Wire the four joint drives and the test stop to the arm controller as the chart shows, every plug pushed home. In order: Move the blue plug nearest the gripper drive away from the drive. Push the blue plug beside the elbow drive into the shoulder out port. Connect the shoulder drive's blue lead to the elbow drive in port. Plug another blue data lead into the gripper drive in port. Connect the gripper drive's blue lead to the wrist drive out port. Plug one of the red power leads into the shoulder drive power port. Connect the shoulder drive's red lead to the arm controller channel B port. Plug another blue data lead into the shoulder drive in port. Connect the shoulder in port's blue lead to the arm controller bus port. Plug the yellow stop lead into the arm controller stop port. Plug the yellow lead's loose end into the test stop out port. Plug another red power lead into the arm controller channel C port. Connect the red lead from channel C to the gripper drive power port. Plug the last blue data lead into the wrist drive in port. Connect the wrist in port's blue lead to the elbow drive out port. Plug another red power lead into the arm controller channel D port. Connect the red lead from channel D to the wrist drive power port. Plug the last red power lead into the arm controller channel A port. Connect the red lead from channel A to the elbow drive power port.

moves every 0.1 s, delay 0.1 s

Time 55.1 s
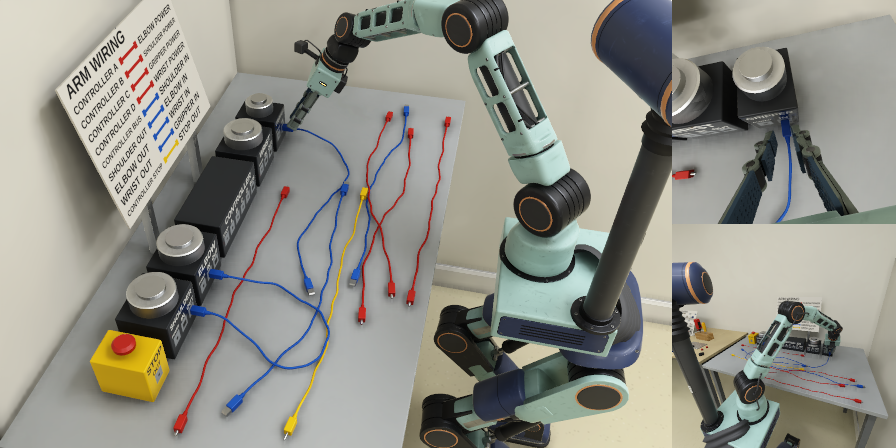C543 R476743607451587505509499600025e562647542

R518483470499480500500
R514488464499480500500
R509492460500481500500
R507495458500481500500
R504499457499481499500
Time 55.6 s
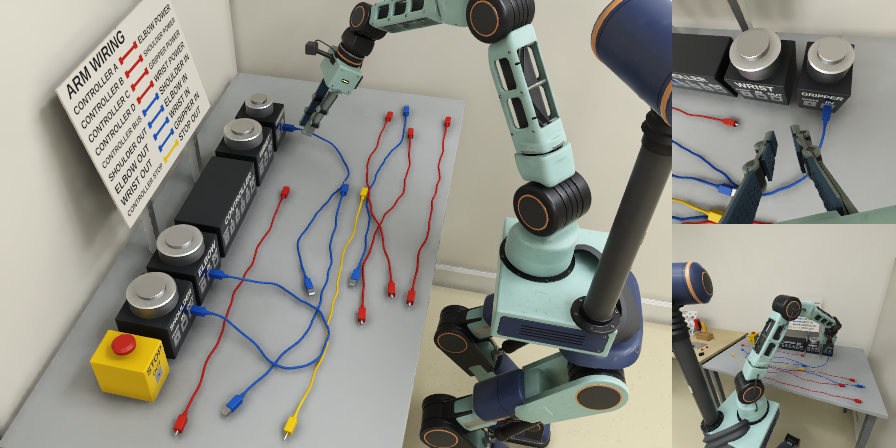C543 R483737588451586487473499596025e571641537

R503501458499481499500
R502501457499480499500
R501500457499481500500
R501502457499481500500
R502502457500481500500
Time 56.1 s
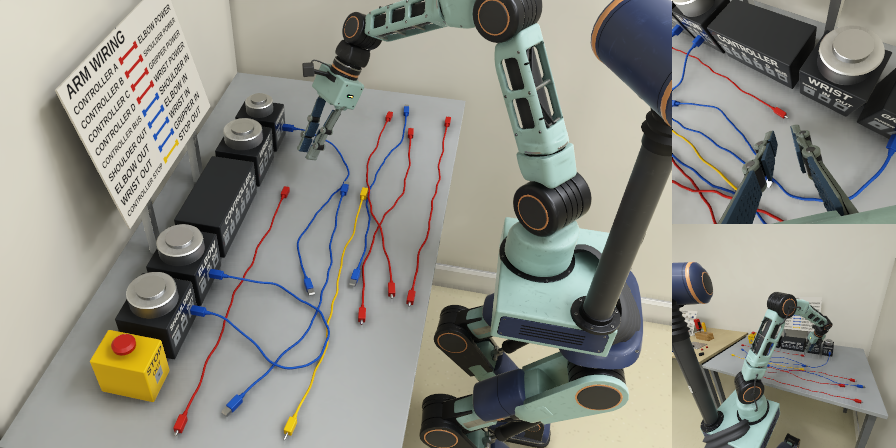C543 R483737567459587472444500583025e572639534

R501501457500481500500
R501501457500481500500
R501501457499481499500
R501501457499481499500
R501502458500481500500
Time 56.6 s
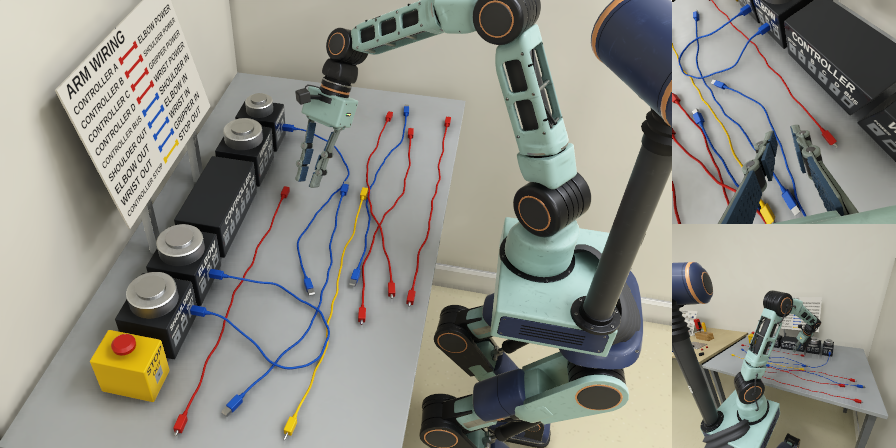C543 R483738543472587459418500558025e571638530

R501501456500481500500
R501501457499481500500
R500502457499481500500
R500504457500481500500
R501504456500481500500
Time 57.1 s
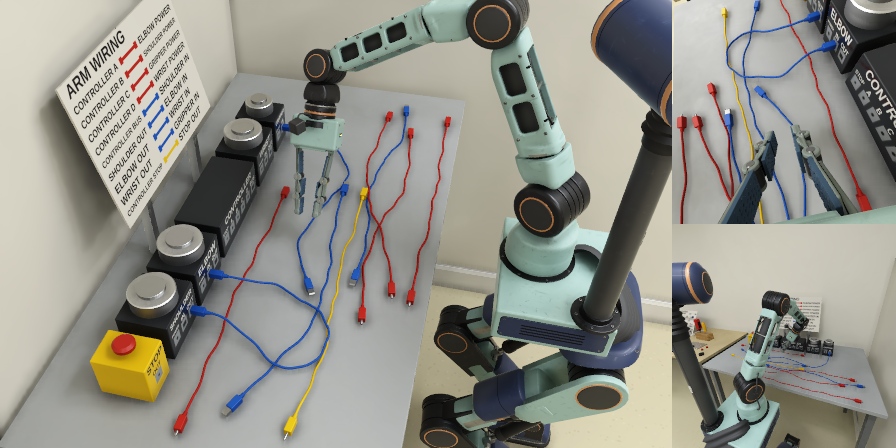C543 R483739517489587452402500521025e565639526

R501506457500482500500
R500508458499482500500
R500509461499481500500
R500510465500481500500
R500510474500483500500
